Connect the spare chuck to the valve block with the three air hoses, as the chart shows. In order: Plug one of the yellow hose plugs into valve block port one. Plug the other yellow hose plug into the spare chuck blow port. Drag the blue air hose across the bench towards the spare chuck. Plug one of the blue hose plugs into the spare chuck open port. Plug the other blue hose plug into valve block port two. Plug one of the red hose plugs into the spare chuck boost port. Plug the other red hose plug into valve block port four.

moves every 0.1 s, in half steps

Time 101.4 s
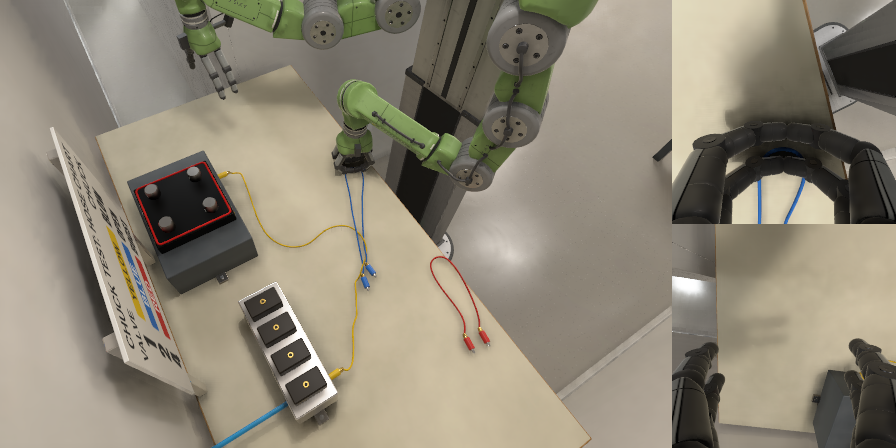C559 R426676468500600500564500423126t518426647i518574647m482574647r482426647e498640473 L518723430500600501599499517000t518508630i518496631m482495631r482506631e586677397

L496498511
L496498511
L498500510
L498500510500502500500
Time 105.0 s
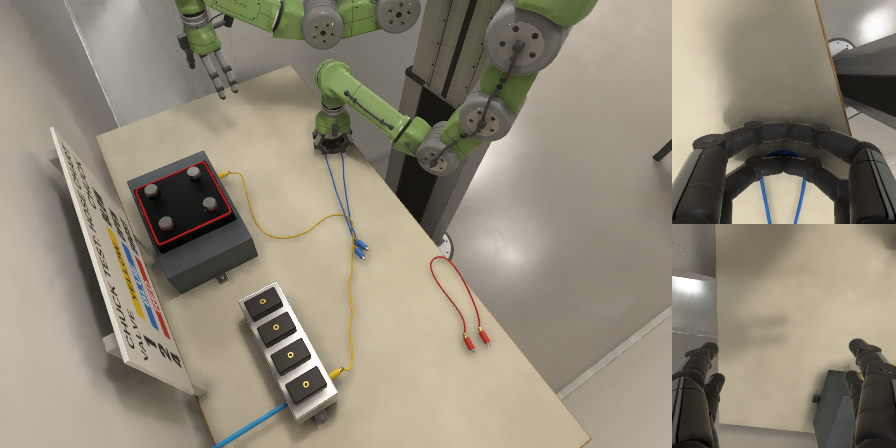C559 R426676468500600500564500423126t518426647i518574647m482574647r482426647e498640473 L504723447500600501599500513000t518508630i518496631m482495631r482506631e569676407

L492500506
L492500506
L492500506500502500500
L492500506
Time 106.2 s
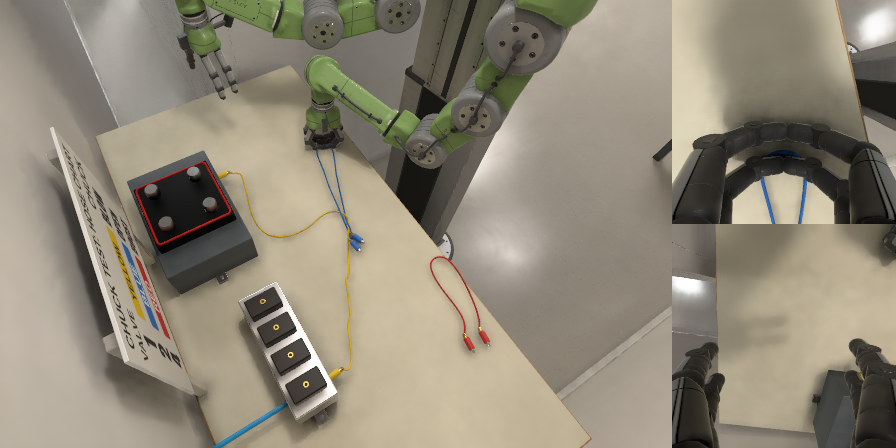C559 R426676468500600500564500423126t518426647i518574647m482574647r482426647e498640473 L498722451500600501599500512000t518508630i518496631m482495631r482506631e562674411

L491498505
L494500505
L494500505
L491498505
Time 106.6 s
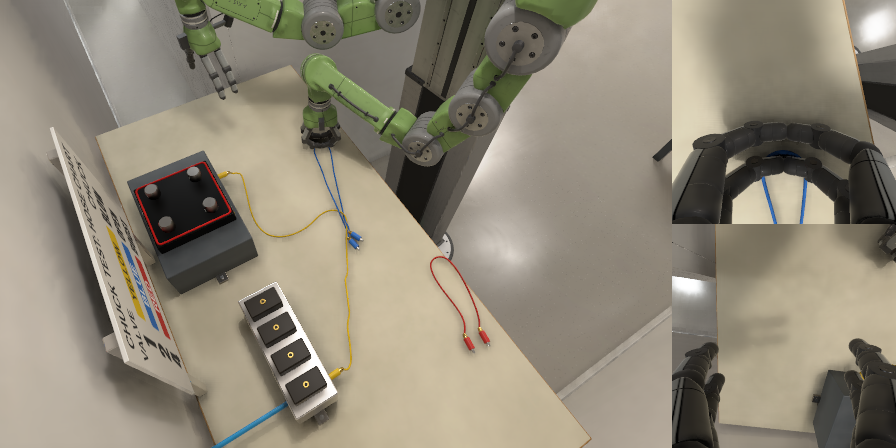C559 R426676468500600500564500423126t518426647i518574647m482574647r482426647e498640473 L496722453500600501599500512000t518508630i518496631m482495631r482506631e560674412

L491498505
L491500505
L493500504
L493498504
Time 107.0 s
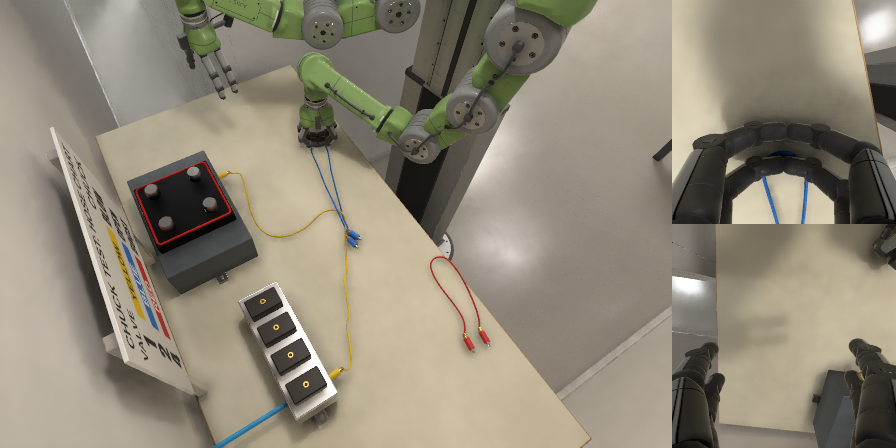C559 R426676468500600500564500423126t518426647i518574647m482574647r482426647e498640473 L493722453500600501599500512000t518508630i518496631m482495631r482506631e558673413

L491500505
L491500505
L493500504
L491500505
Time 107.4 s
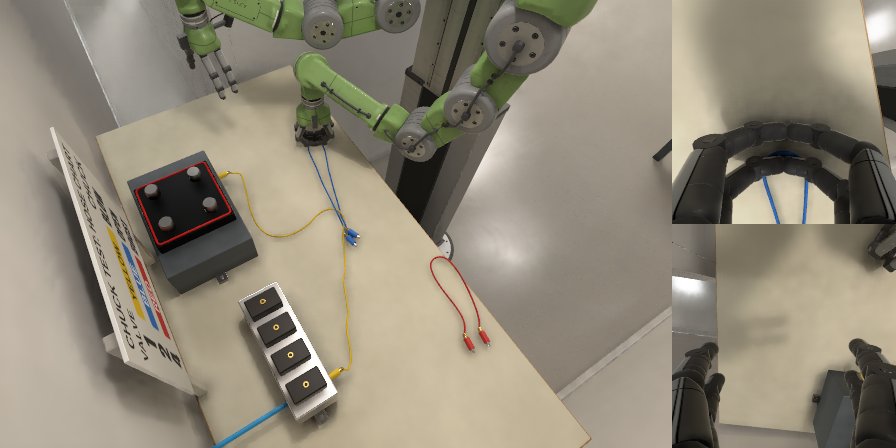C559 R426676468500600500564500423126t518426647i518574647m482574647r482426647e498640473 L491722454500600501599500512000t518508630i518496631m482495631r482506631e556672414

L491498505
L493500504500502500500
L491500502
L491498502
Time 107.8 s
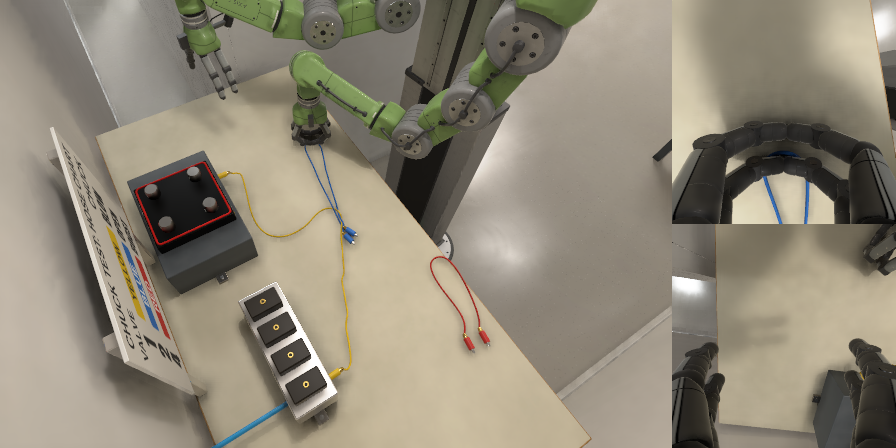C559 R426676468500600500564500423126t518426647i518574647m482574647r482426647e498640473 L489722455500600501599499511000t518508630i518496631m482495631r482506631e554671416

L496498501
hold
hold
hold
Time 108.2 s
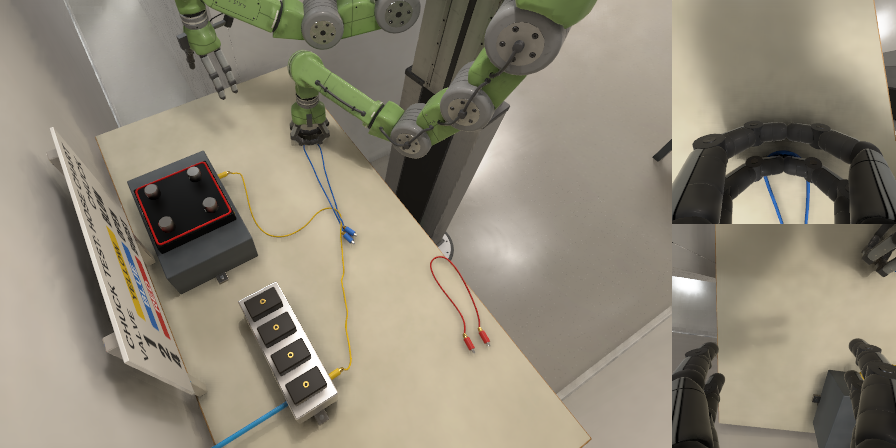C559 R426676468500600500564500423126t518426647i518574647m482574647r482426647e498640473 L488722455500600501599499511000t518508630i518496631m482495631r482506631e553671416

hold
L503494492
L504486483
L505482469
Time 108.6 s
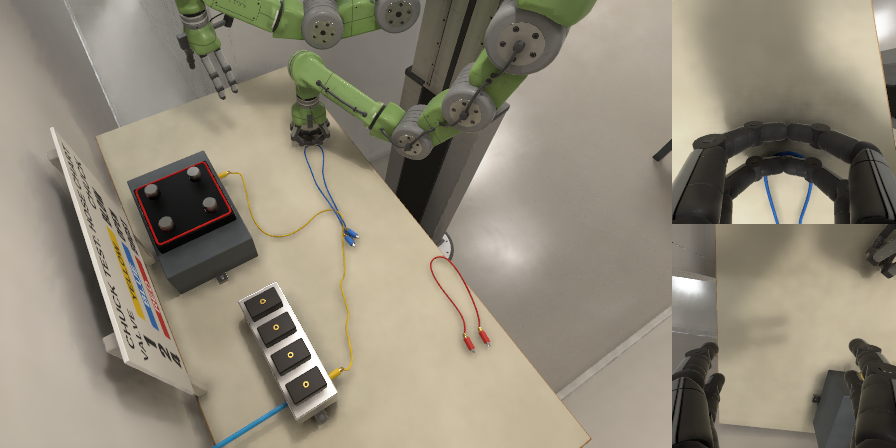C559 R426676468500600500564500423126t518426647i518574647m482574647r482426647e498640473 L488720453500600501599500511000t518508630i518496631m482495631r482506631e554671415

L505482459498498501500
L505486454
L505488451
L507490452499498498500
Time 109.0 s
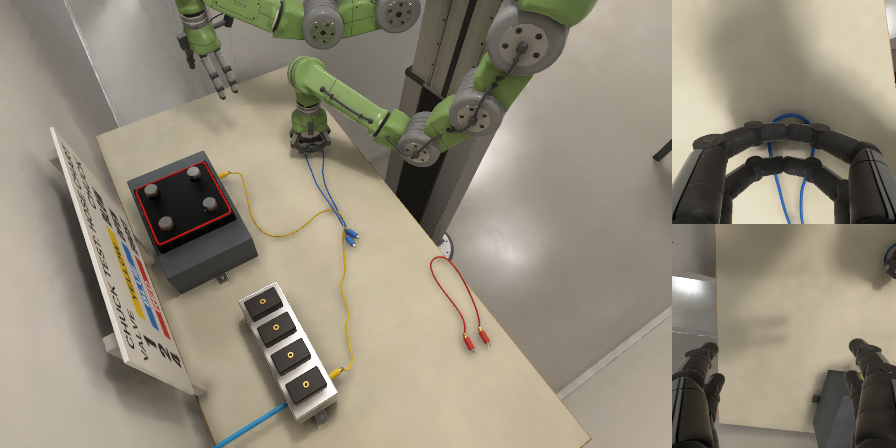C559 R426676468500600500564500423126t518426647i518574647m482574647r482426647e498640473 L489718443500600501599500512000t518508630i518496631m482495631r482506631e557673411

L508490454
L509490453500498500500
L512494453
L514492451498498501500
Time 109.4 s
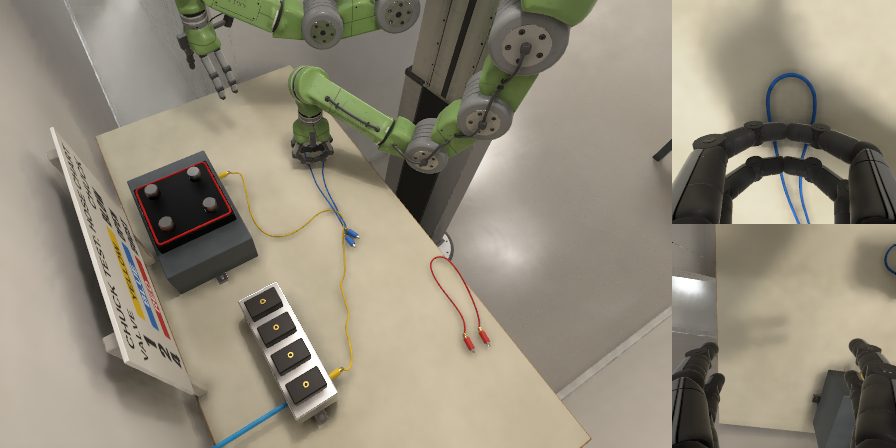C559 R426676468500600500564500423126t518426647i518574647m482574647r482426647e498640473 L491716432500600501599500513000t518508630i518496631m482495631r482506631e561674407

L514492451497498500500
L512494458499498498500
L511496467
L512498474
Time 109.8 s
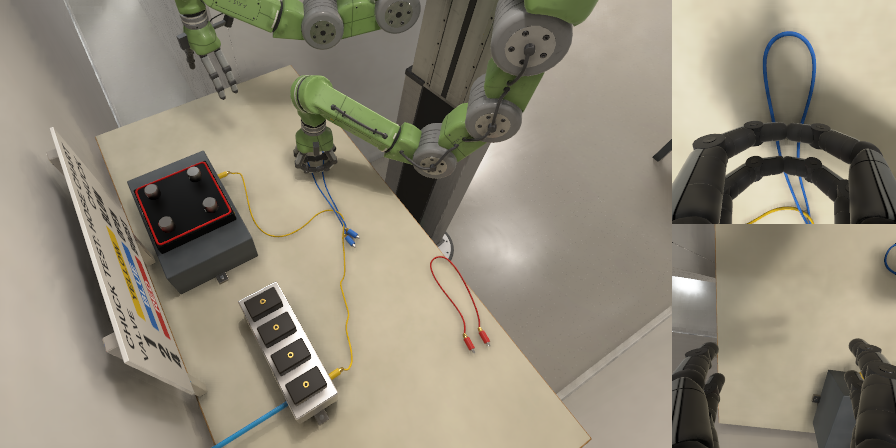C559 R426676468500600500564500423126t518426647i518574647m482574647r482426647e498640473 L493715424500600501599500515000t518508630i518496631m482495631r482506631e564674404

L508500482
L505500490
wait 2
L503500500
hold
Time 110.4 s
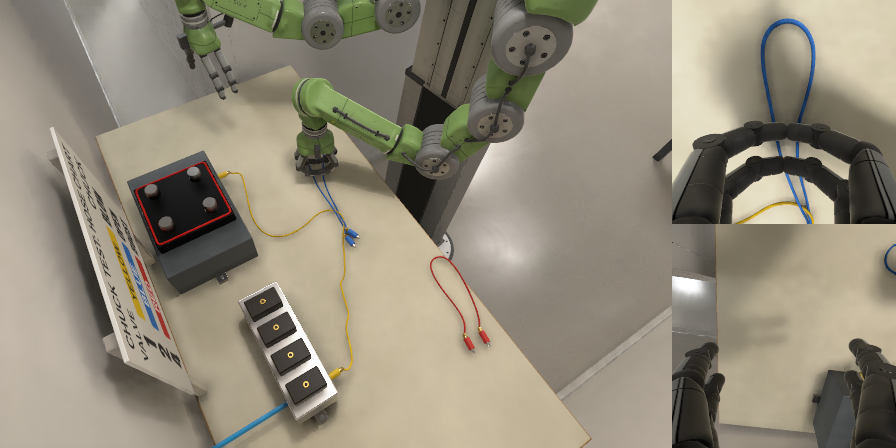C559 R426676468500600500564500423126t518426647i518574647m482574647r482426647e498640473 L494715422501600500599499515000t518508630i518496631m482495631r482506631e565674403

L502502499
L496506498498500501500
L493508498
L494506500
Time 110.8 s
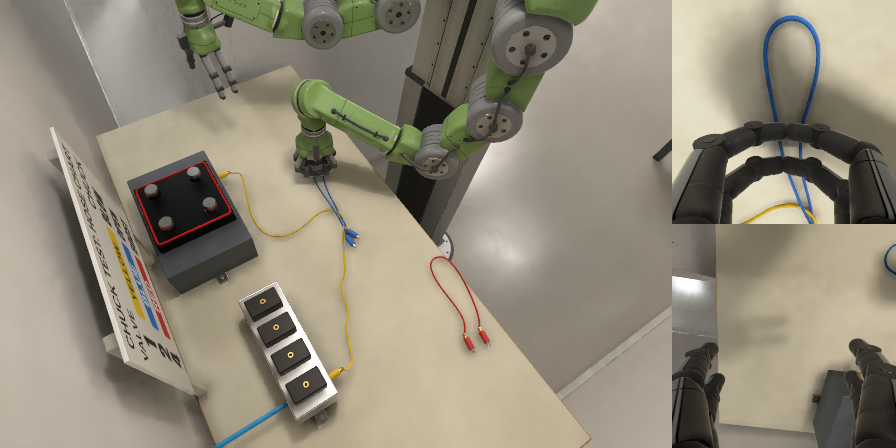C559 R426676468500600500564500423126t518426647i518574647m482574647r482426647e498640473 L493716422500600500599500514000t518508630i518496631m482495631r482506631e564674403

L497506500
L499510498
L502510499
L502510499
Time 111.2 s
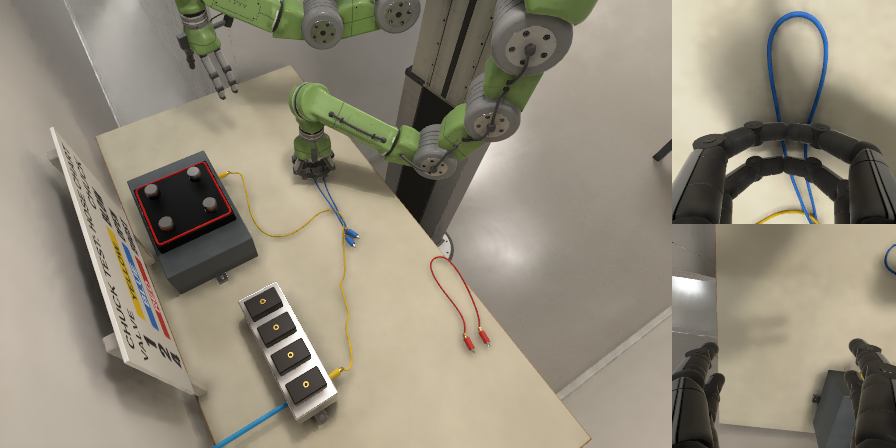C559 R426676468500600500564500423126t518426647i518574647m482574647r482426647e498640473 L492718422500600500599500515000t518508630i518496631m482495631r482506631e564675403

L503510500
L503512500
L503510500
L503510500
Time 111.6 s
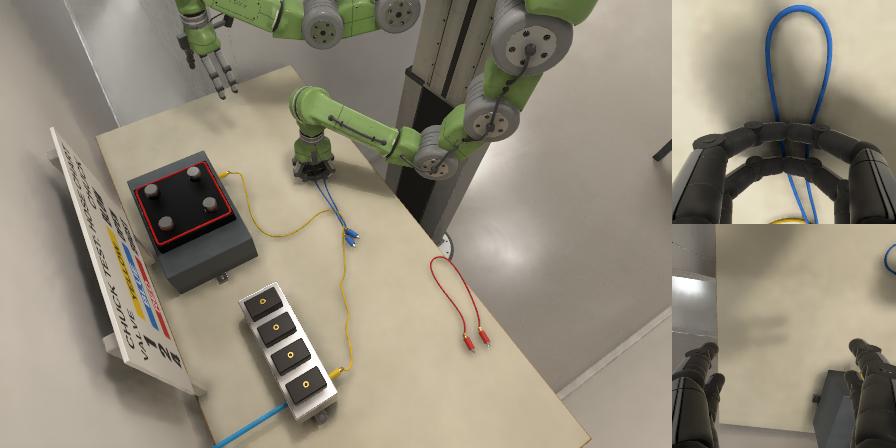C559 R426676468500600500564500423126t518426647i518574647m482574647r482426647e498640473 L492721422500600500599500515000t518508630i518496631m482495631r482506631e565675403

L502508499
L503508500
L503508500
L503498500
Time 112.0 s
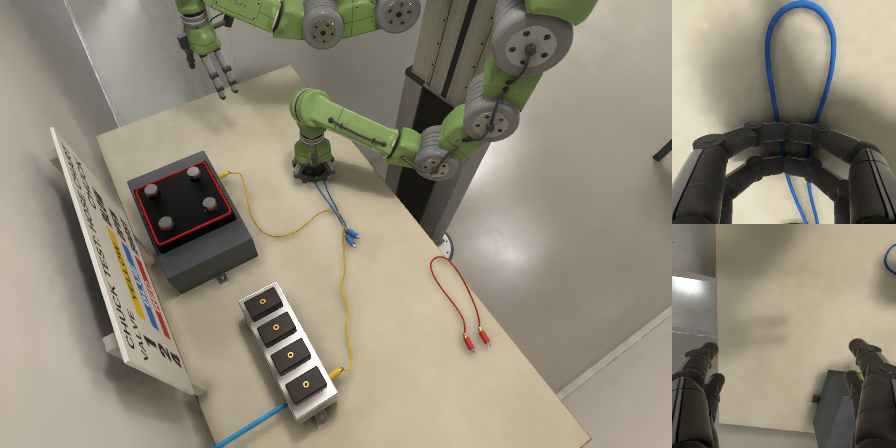C559 R426676468500600500564500423126t518426647i518574647m482574647r482426647e498640473 L492722422500600500599500515000t518508630i518496630m482495631r482506631e565675403

hold
hold
hold
hold
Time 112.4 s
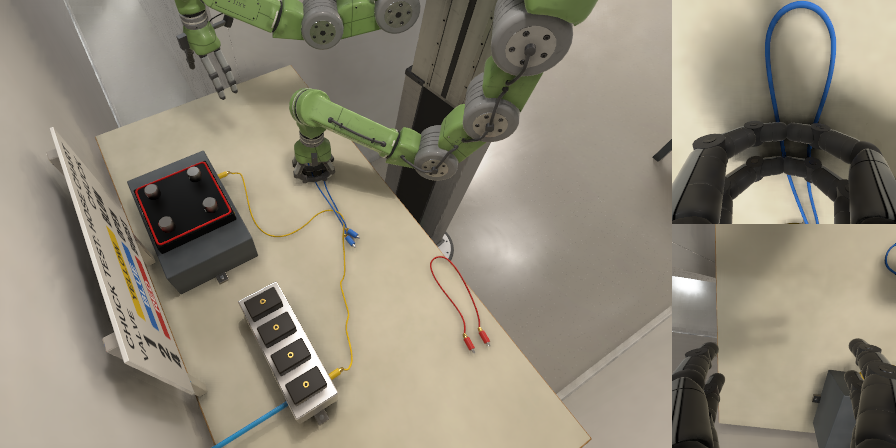C559 R426676468500600500564500423126t518426647i518574647m482574647r482426647e498640473 L492722422500600500599500515000t518508630i518496630m482495631r482505631e565675403

hold
hold
hold
hold
L503502500
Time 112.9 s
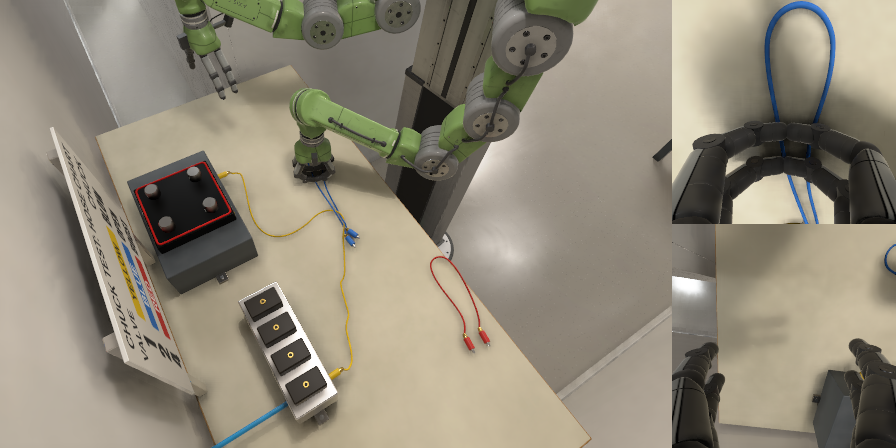C559 R426676468500600500564500423126t518426647i518574647m482574647r482426647e498640473 L492722422500600500599500515000t518508630i518496630m482495631r482505631e565675403

L500502503
L498502507
L498502513
L496502517
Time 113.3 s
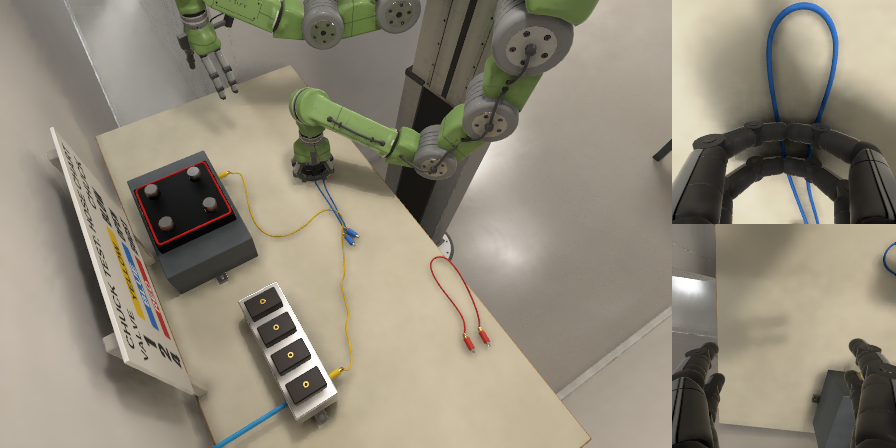C559 R426676468500600500564500423126t518426647i518574647m482574647r482426647e498640473 L491722423500600500599500515000t518508630i518496630m482495631r482505631e564675404

L491502521
L490500525
L489500528
L491500526
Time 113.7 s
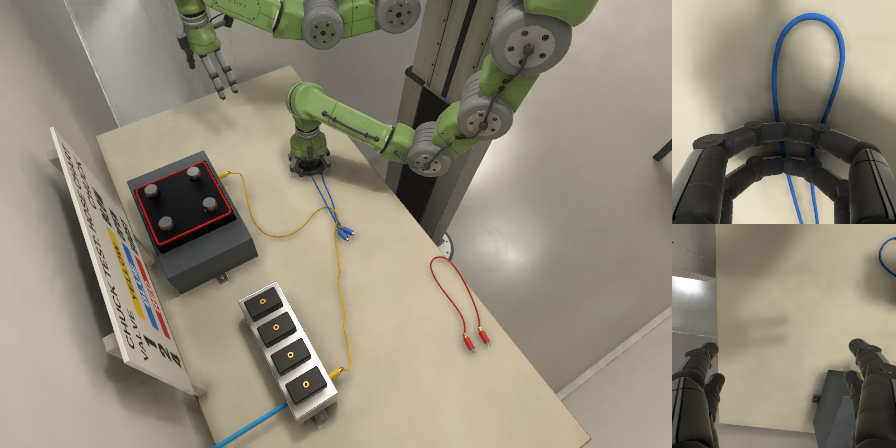C559 R426676468500600500564500423126t518426647i518574647m482574647r482426647e498640473 L489722428500600499599500515000t518508630i518496630m482495631r482505631e561674405

L490500525
L490500525
L490500525
L490500525
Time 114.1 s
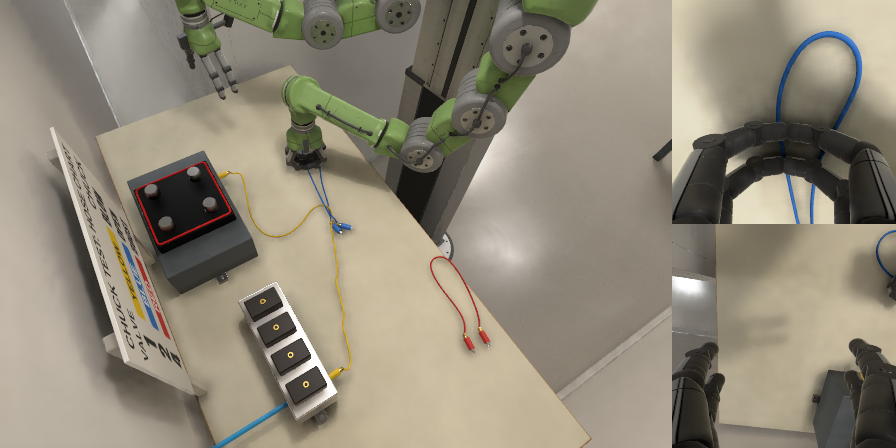C559 R426676468500600500564500423126t518426647i518574647m482574647r482426647e498640473 L486722433500600499599500515000t518508630i518496630m482495631r482505631e557673408

L488500526
L488500526
L490500525
L491500523
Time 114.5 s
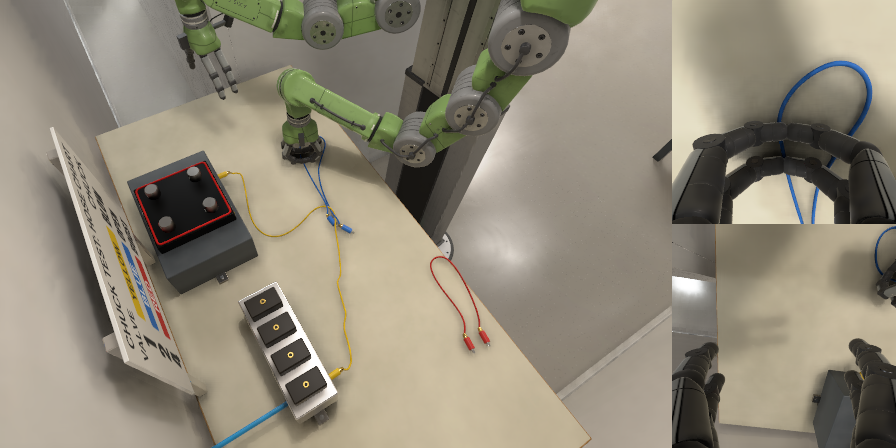C559 R426676468500600500564500423126t518426647i518574647m482574647r482426647e498640473 L483722438500600499599500515000t518508630i518496630m482495631r482505631e553672410

L491500523
L491500523
L493500519
L495500515
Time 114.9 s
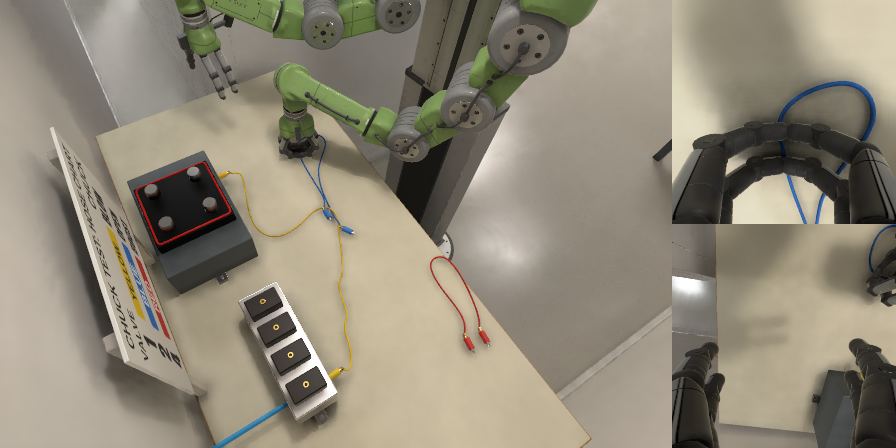C559 R426676468500600500564500423126t518426647i518574647m482574647r482426647e498640473 L481722443500600499599500515000t518508630i518496630m482495631r482505631e550670413

L496500511
L498500507
L500500503
L501500502
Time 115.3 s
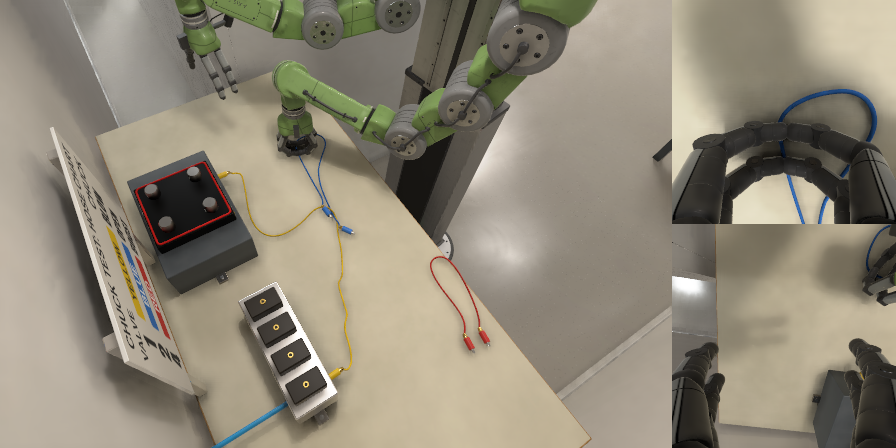C559 R426676468500600500564500423126t518426647i518574647m482574647r482426647e498640473 L480722445500600499599500515000t518508630i518496630m482495631r482505631e549670414

hold
hold
hold
L501500502
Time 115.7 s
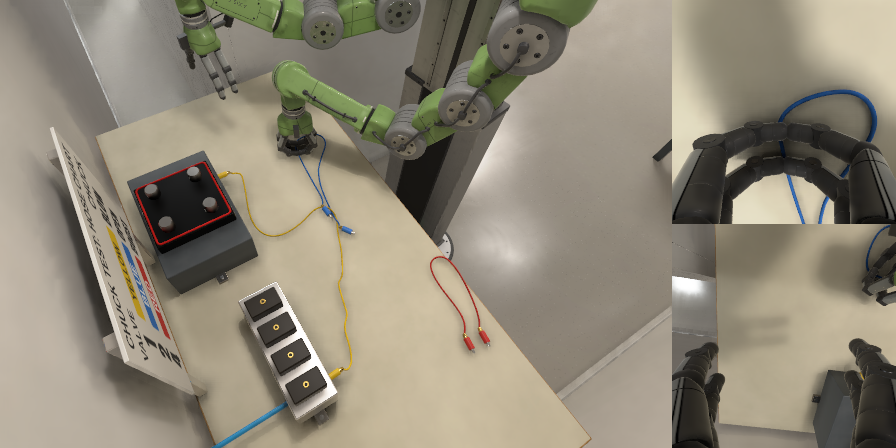C559 R426676468500600500564500423126t518426647i518574647m482574647r482426647e499640473 L479722445500600500599500515000t518508630i518496630m482495631r482505631e549670414

L500500506
L498500510
L495500512500502500500
L492500518500504500500
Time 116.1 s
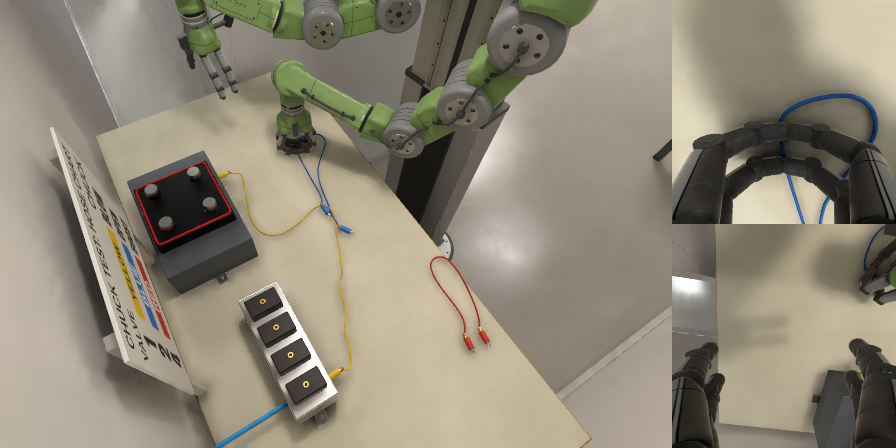C559 R426676468500600500564500423126t518426647i518574647m482574647r482426647e498640473 L479722447500600500599500514000t518508630i518496630m482495631r482505631e548669415

L488500520500504500500
L488500523501504502500
L487500524501504502500
L488500526500506500500
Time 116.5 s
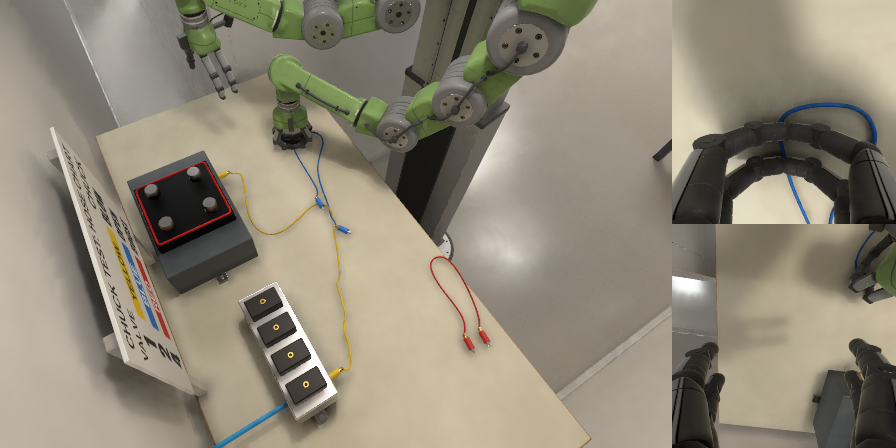C559 R426676468500600500564500423126t518426647i518574647m482574647r482426647e498640473 L475722452500600500599500511000t518508630i518496630m482495631r482505631e544667418

L488500523
L488500523501504502500
L490500522501504502500
L492500518
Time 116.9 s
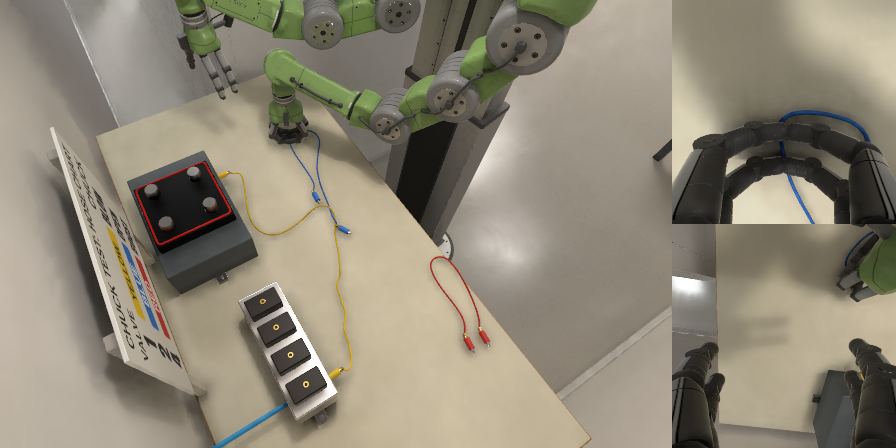C559 R426676468500600500564500423126t518426647i518574647m482574647r482426647e499640473 L473722456500600500600500508000t518508630i518496630m482495631r482505631e541664421

L493500514501502502500
L496500511
L498500507500502500500
L501500504
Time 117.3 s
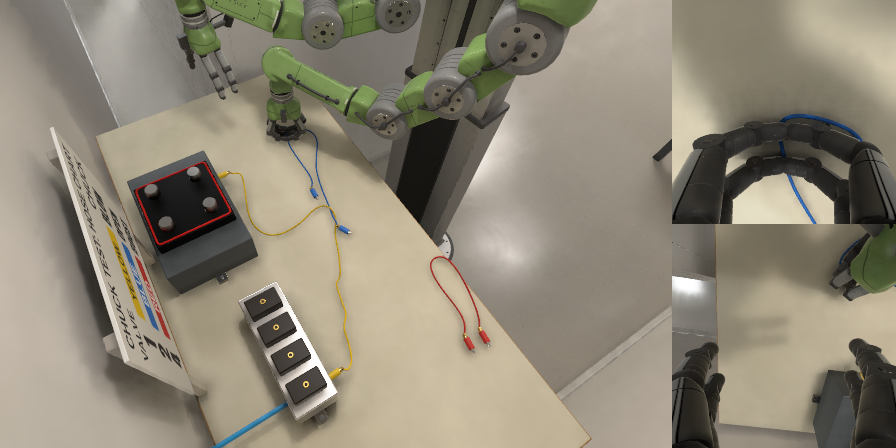C559 R426676468500600500564500423126t518426647i518574647m482574647r482426647e499640473 L471722459500600500600500506000t518508630i518496630m482495631r482505631e539662422

L501500502
hold
hold
L503490492501506502500
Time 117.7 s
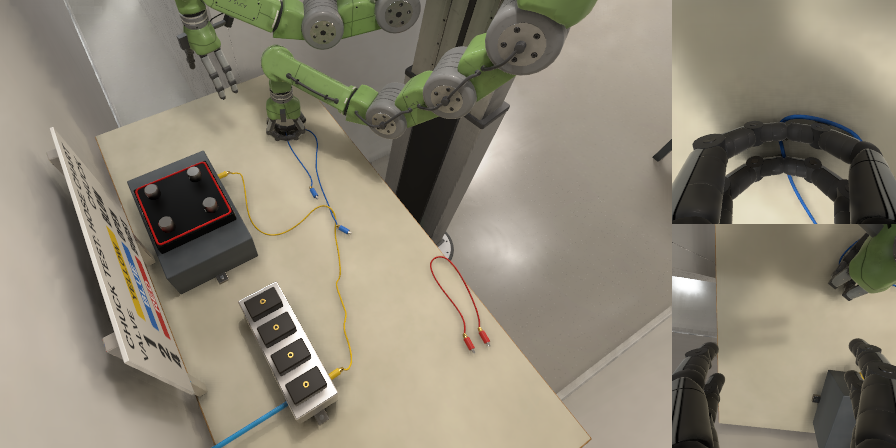C559 R426676468500600500564500423126t518426647i518574647m482574647r482426647e499640473 L471722459500600500600500506000t518508630i518496630m482495631r482505631e539662423

L506480482501514502500
L514476467500524500500
L522476458500532500500
L528480453500536500500
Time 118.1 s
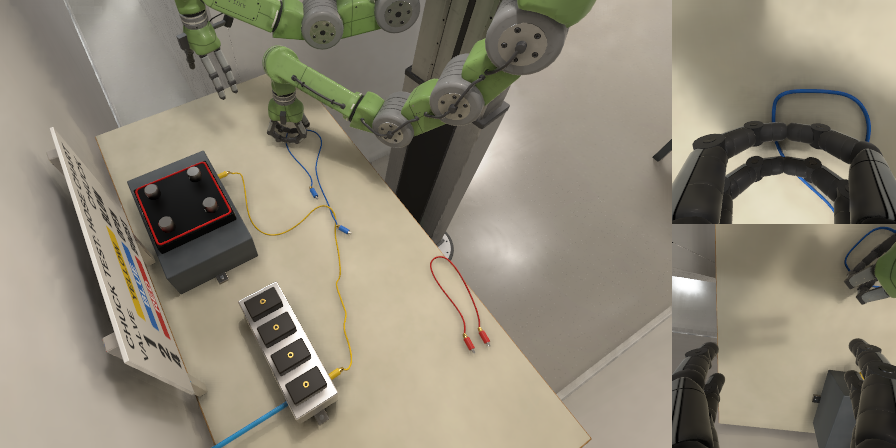C559 R426676468500600500564500423126t518426647i518574647m482574647r482426647e499640473 L474717452499600501599501486000t518508630i518496630m482495631r482505631e542665419

L532484451499536498500
L534490453499536498500
L534494453499536498500
L534496453499536498500
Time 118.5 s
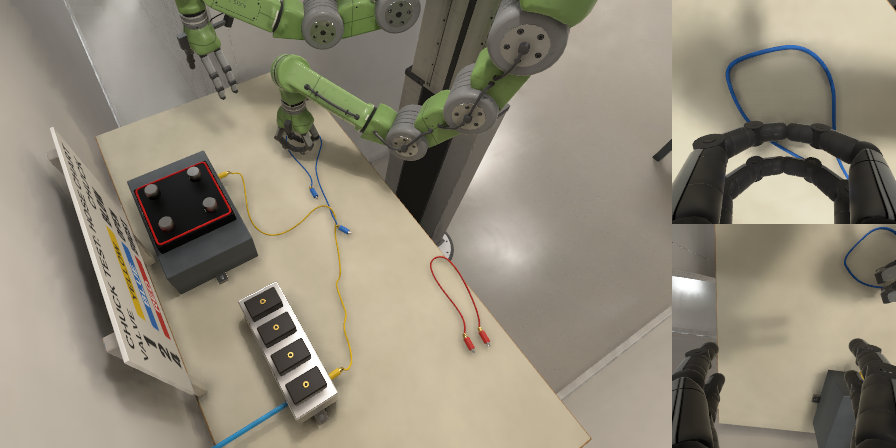C559 R426676468500600500564500423126t518426647i518574647m482574647r482426647e499640473 L481715441500600501592500460000t518508630i518496630m482495631r482505631e550669413

L532498451499536498500
L535498452499536498500
L535498452497536500500
L535500452498536501500
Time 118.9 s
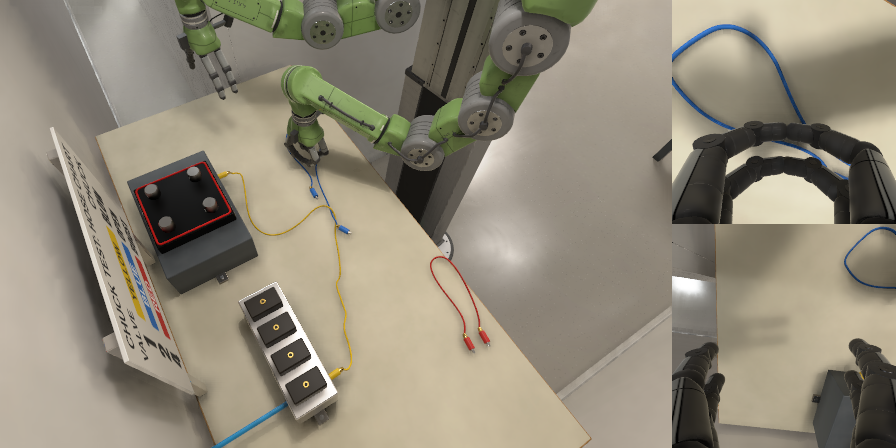C559 R426676468500600500564500423126t518426647i518574647m482574647r482426647e498640473 L487715431500600500577500437000t518508630i518496630m482495631r482505631e558672407

L535500455500536500500
L536498453499536498500
L535498452499536498500
L534498450499536498500
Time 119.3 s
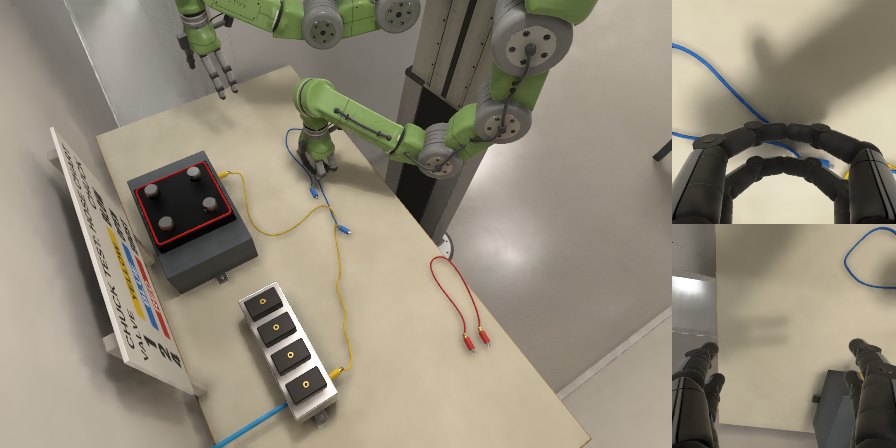C559 R426676468500600500564500423126t518426647i518574647m482574647r482426647e498640473 L495715421500600500557500418000t518508630i518496630m482495631r482505631e566673403

L534500450499536498500
L532500457498532501500
L528500465498526501500
L525500474499520498500
